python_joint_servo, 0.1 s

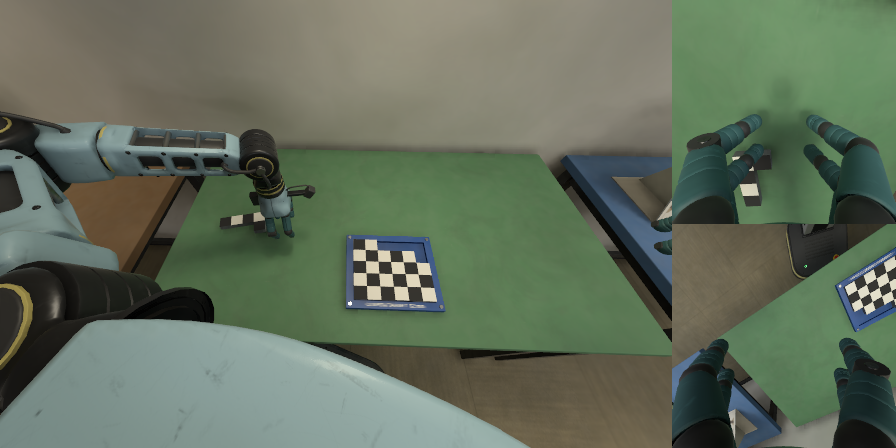R joints 7 130 6 110 -48 89 122, 373 -363 323, 0 1 -100, 22 97 1, 112, tips 19 -66 131, 19 66 131, -19 66 131, -19 -66 131. L joints 104 73 -118 128 -96 75 -98, 373 266 67, 1 -1 -100, -89 -46 0, 45, tips 19 31 131, 19 -31 131, -19 -31 131, -19 31 131. Torso joints 724. Base. Head 21 56. Camera 119 25 552, 52 20 -83, 35 -94 0
right.servo_j([0.122, 2.270, 0.110, 1.917, -0.829, 1.545, 2.127])
right.gripper.move(0.112)
right.move_thumb(0.019, -0.066, 0.131)
right.move_index(0.019, 0.066, 0.131)
right.move_middle(-0.019, 0.066, 0.131)
right.move_ring(-0.019, -0.066, 0.131)
left.servo_j([1.814, 1.271, -2.058, 2.225, -1.671, 1.315, -1.716])
left.gripper.move(0.045)
left.move_thumb(0.019, 0.031, 0.131)
left.move_index(0.019, -0.031, 0.131)
left.move_middle(-0.019, -0.031, 0.131)
left.move_ring(-0.019, 0.031, 0.131)
torso.move(0.724)
base.move(0.000, 0.000, 0.000)
head.move(0.362, 0.982)

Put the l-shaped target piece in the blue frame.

right.servo_j([0.120, 2.271, 0.111, 1.917, -0.830, 1.544, 2.128])
left.servo_j([1.816, 1.479, -2.057, 2.151, -1.689, 1.354, -1.951])
left.gripper.move(0.046)
left.move_index(0.019, -0.030, 0.131)
left.move_ring(-0.019, 0.030, 0.131)
